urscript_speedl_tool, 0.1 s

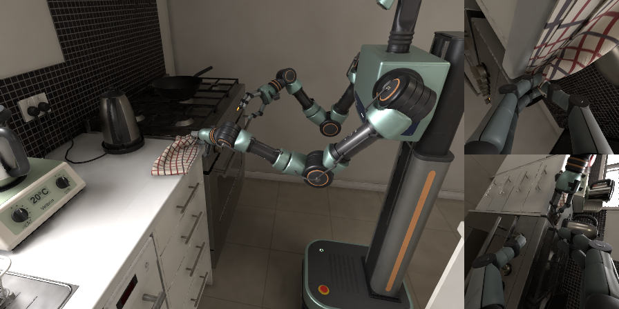R 57 431 1155, -75 51 -43, -44 -86 -25, 52, tips 0 -35 146, 12 34 147, -12 34 147. L -156 496 1030, -58 39 71, -76 -57 -32, 0, tips 0 6 146, 12 -4 148, -12 -5 148. Camera 1432, -1 49 87, 100 2 0

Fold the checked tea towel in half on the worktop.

speedl(in_tool([0.000, 0.000, 0.000, 0.00, 0.00, 0.00]), a=5) # right
rq_move(149) # right
set_thumb([0.000, 0.000, 0.000]) # right
set_index([0.000, 0.000, 0.000]) # right
set_middle([0.000, 0.000, 0.000]) # right
speedl(in_tool([-0.020, 0.039, -0.019, -0.05, -0.01, -0.02]), a=5) # left
rq_move(255) # left
set_thumb([0.000, 0.000, 0.000]) # left
set_index([0.000, 0.000, 0.000]) # left
set_middle([0.000, 0.000, 0.000]) # left
